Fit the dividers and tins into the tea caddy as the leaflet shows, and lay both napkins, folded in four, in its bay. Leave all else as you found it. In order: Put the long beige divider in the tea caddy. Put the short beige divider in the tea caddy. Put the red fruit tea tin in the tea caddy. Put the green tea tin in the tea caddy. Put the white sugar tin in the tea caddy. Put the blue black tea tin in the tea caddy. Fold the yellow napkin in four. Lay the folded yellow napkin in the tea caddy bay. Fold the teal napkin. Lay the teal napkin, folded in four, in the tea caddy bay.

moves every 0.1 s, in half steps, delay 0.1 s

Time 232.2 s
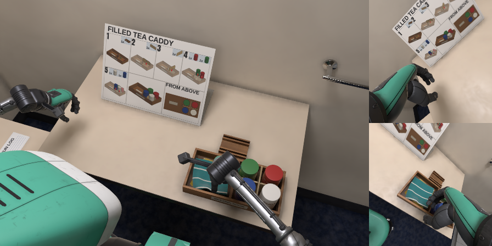C555 R525730356493597477530524592026t515526625i524568626m506567625r490540566l479539560e568675272 L403735423500600500455500411026t515474625i523432626m506432625r490460566l478461560e326680348

R515484493500498500500t500498500i500502500m500502500 L496492499t500503500i500498500m500498500
R531466486499494502500t500492500i500508500m500508500 L492486497499502502500t500508500i500492500m500492500
R544454478501492503500t500487500i500513500m500513500 L491482497t500513500i500487500m500487500
R552452474501492503500t500484500i500516500m500516500 L489478496497502501500t500516500i500484500m500484500
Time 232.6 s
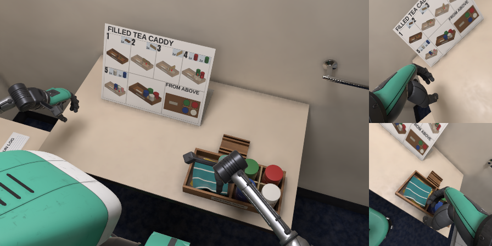C555 R531724354493597477526524593042t515519625i524576626m506575625r490540566l479539560e567675265 L402733423499600500454500411042t515481625i523424626m506424625r490460566l478461560e325679347

R560454469502492501500t500483500i500516500m500517500 L487476495t500517500i500484500m500483500
R567460467502492501500t500482500i500517500m500517500 L485476495t500518500i500483500m500483500
R574466465504492501500t500482499i499513500m500517500 L485474495497502501500t500518499i500485500m500483500
R579470465504492499500t500486498i499513499m500514500e479510441 L485472495t500514498i500487498m500486500
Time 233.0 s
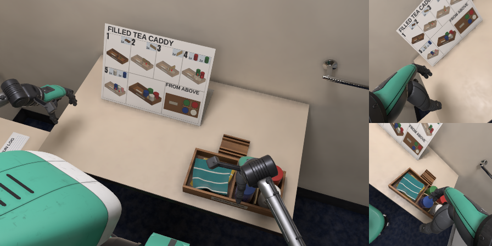C555 R543717348493597478521523595081t515499625i524595626m506595625r490540566l479539560e564674255 L399728422499600499453498412082t515501625i523404626m506405626r490460566l478461560e324678345

R582472462504492499500t500492498i500508498 L485472495497502501500
R583474460504492499500i500505499 L483472494i500497499
R584478462506492500500 L483472494497502501500
R581486463506492500500e484512469 L484476492
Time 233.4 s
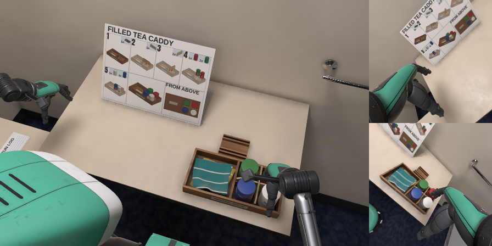C555 R560711340494598482515519597096t515488623i524606624m506606625r490540566l479539560e559676244 L396722421499600497452497412096t515512623i523397625m507394626r490460566l478461560e323677343

R579490465504492499500 L485478495497502501500
R575492468505494498500 L486480497
R564496470503496499500 L490486498
R551494476503496499500 L492486499498500499500
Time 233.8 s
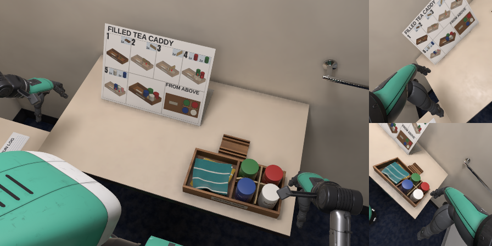C555 R578709332495599486510515598096t515488623i524606624m506606625r490540566l479539560e556678237 L392717420498600496451495413096t515512623i524394624m507394626r490460566l478461560e322675340

R530496487 L494490498
R510498495
hold
hold
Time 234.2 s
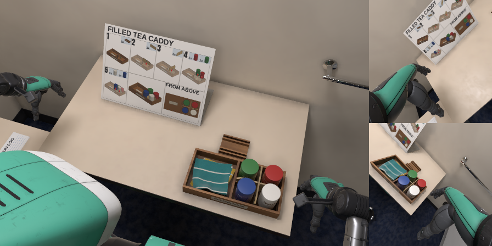C555 R582708330496599486509514599096t515488623i524606624m506606625r490540566l479539560e556678237 L392716419498600495451495413096t515512623i524394624m507394626r490460566l478461560e322674340

hold
hold
hold
hold
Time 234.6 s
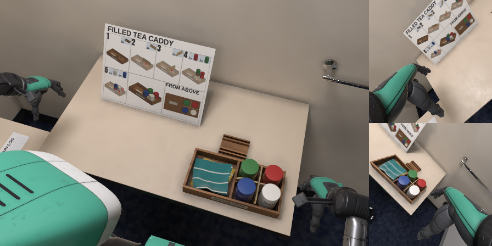C555 R582708330496599486509514599096t515488623i524606624m506606625r490540566l479539560e556678237 L392716419498600495451495413096t515512623i524394624m507394626r490460566l478461560e322674340

hold
hold
hold
